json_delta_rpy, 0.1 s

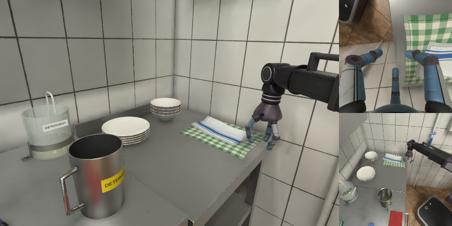R 714 90 904, 1 1 -100, 99 16 2, 55, tips 0 -41 147, 28 16 147, -28 16 147. Camera 60 466 1254, 94 -5 -35, -4 -100 2

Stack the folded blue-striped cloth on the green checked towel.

{"arm": {"position": {"x": 9.0, "y": -1.0, "z": 0.0}, "rotation": {"roll": -0.2, "pitch": 0.5, "yaw": -4.1}, "grip": 0.38}}
